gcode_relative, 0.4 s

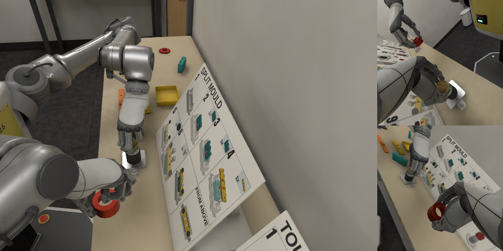R 430 -100 154, 0 0 -100, 71 71 0, 45, tips 13 18 134, 26 79 135, 7 79 136, -12 47 60. L 413 138 81, 0 0 -100, 0 100 0, 33, tips 14 -24 134, 26 -73 135, 7 -74 135, -11 -46 61. Camera 602 -385 625, -4 75 -66, 100 8 4

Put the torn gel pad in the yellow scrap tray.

T1 G91 G1 X0.0 Y0.0 Z0.0 A0.0 B0.0 C0.0 S29.5
T1 M100 (thumb) 0.0 -0.8 1.0
T2 G91 G1 X0.7 Y0.1 Z12.8 A0.0 B0.0 C0.0 S18.2
T2 M100 (thumb) 0.1 -1.2 0.6
T2 M100 (index) -0.5 1.7 -0.4
